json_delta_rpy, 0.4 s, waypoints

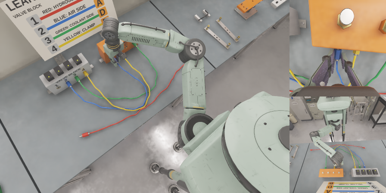R 762 25 59, -1 0 -100, 8 -100 0, 17. Base. Camera 313 264 902, 22 -26 -94, -63 -78 7

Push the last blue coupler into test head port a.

{"arm": {"position": {"x": 1.9, "y": 0.4, "z": 1.2}, "rotation": {"roll": 0.0, "pitch": -0.1, "yaw": 0.5}, "grip": 0.00}, "base": {"forward": 0.2, "left": 0.0, "turn_left": 0.0}}
